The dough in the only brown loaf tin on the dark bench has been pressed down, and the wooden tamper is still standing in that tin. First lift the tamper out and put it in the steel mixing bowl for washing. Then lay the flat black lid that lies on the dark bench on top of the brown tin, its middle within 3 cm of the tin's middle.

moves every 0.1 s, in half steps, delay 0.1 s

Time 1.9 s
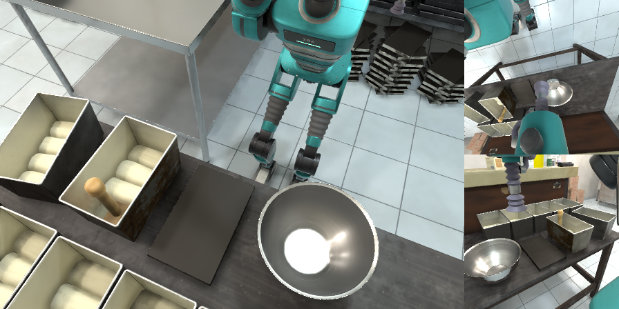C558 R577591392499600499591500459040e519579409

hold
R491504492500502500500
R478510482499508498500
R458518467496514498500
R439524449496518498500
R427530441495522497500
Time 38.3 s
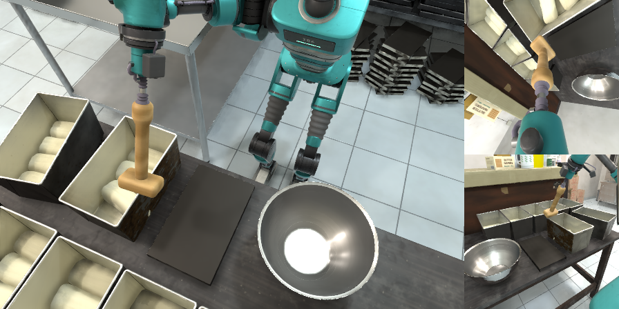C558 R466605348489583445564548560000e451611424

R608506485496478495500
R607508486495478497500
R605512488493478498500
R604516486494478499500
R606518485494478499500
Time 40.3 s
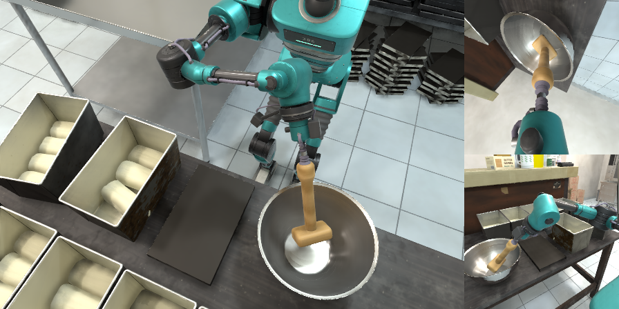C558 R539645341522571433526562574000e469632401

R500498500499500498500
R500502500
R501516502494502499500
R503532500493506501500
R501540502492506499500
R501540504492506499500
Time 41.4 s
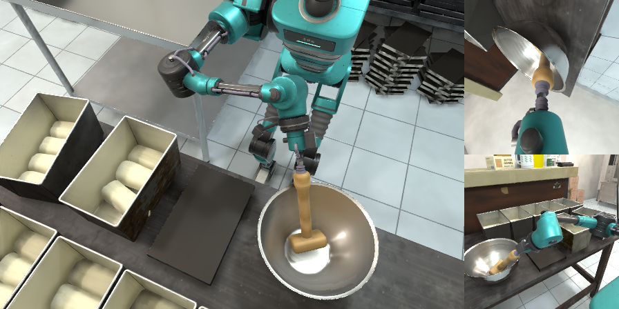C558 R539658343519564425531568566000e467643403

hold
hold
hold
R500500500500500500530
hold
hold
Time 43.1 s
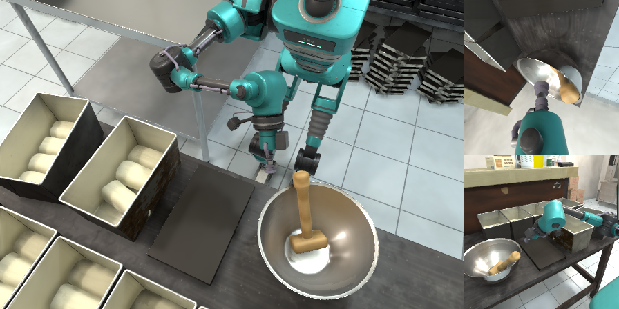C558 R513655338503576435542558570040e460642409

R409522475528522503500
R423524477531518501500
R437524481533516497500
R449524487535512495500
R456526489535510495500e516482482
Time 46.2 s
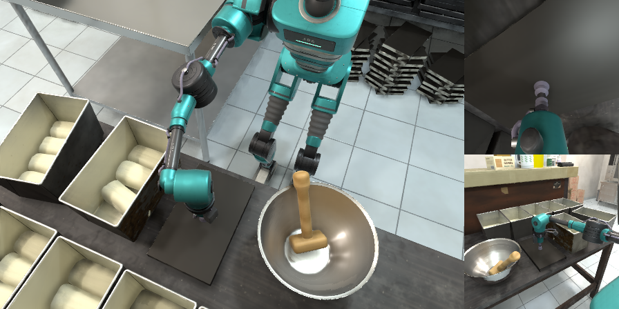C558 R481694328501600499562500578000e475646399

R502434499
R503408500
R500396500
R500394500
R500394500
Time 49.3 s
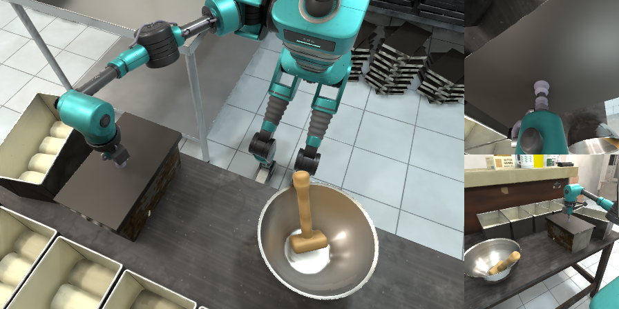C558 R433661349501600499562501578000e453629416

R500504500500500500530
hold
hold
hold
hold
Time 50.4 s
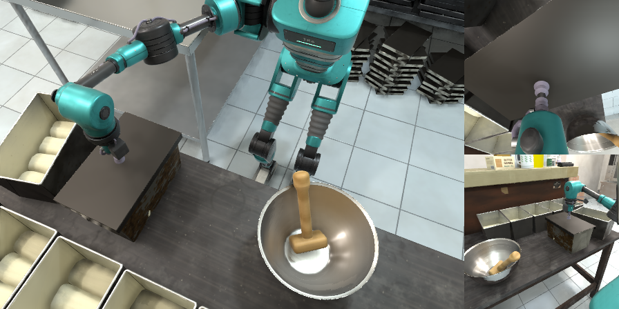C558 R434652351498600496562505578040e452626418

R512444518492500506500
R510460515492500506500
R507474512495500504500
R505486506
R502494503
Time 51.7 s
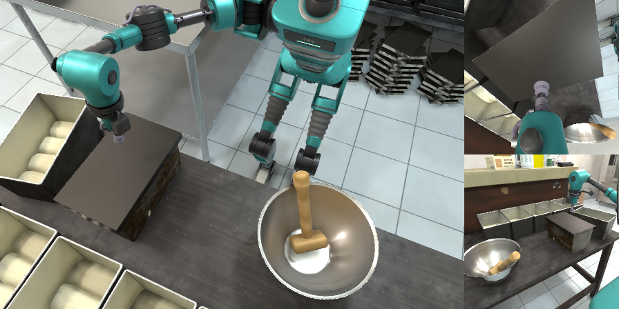C558 R437643354494599490562511578040e448624424

hold
hold
hold
hold
hold
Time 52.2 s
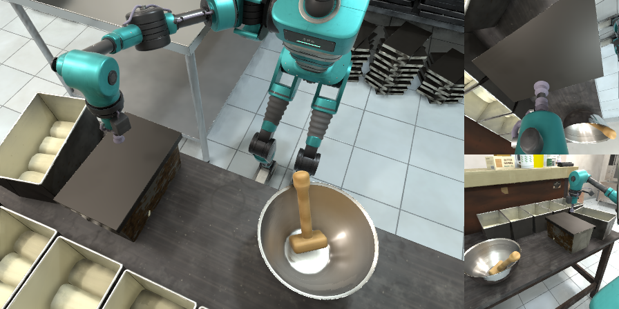C558 R437643354494599490562511578040e448624424

hold
hold
hold
hold
hold
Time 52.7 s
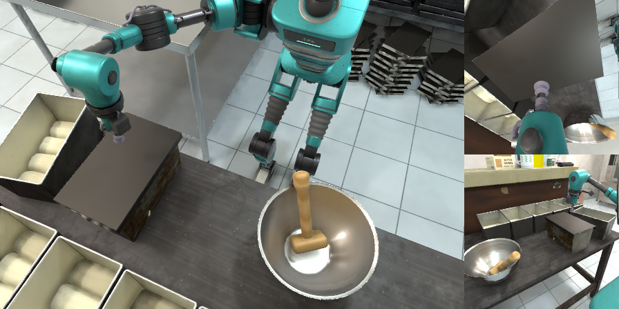C558 R437643354494599490562511578040e448624424

done
